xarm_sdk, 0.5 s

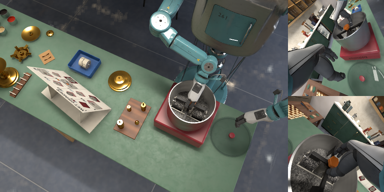R 479 -2 253, 0 -1 -100, 99 -11 1, 56, tips 15 12 124, 22 83 126, 4 82 125. L 474 257 283, 0 0 -100, -60 80 0, 56, tips 15 -11 124, 21 -82 125, 4 -82 125. Base. Camera 987 14 1360, -35 -20 -92, -47 88 -2
right.set_servo_cartesian([478.9, -1.5, 253.3, 179.7, 0.7, 83.8])
right.set_gripper_position(497)
right.move_thumb(15.1, 11.5, 124.5)
right.move_index(21.7, 82.8, 125.6)
right.move_middle(4.0, 82.4, 125.4)
left.set_servo_cartesian([474.3, 257.3, 283.5, -179.9, 0.2, -142.9])
left.set_gripper_position(493)
left.move_thumb(14.8, -11.5, 124.2)
left.move_index(20.9, -82.4, 125.2)
left.move_middle(4.0, -81.9, 124.7)
base.move(0.0, 0.0, 0.0)

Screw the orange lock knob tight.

right.set_servo_cartesian([477.2, -1.8, 253.2, 180.0, 0.2, 127.8])
right.set_gripper_position(498)
right.move_thumb(15.2, 11.6, 124.5)
right.move_index(21.7, 82.7, 125.6)
right.move_middle(4.0, 82.4, 125.5)
left.set_servo_cartesian([474.3, 257.5, 283.6, -179.9, 0.3, -142.9])
left.set_gripper_position(491)
left.move_thumb(14.9, -12.0, 124.2)
left.move_index(21.0, -81.8, 125.1)
left.move_middle(4.0, -81.6, 124.7)
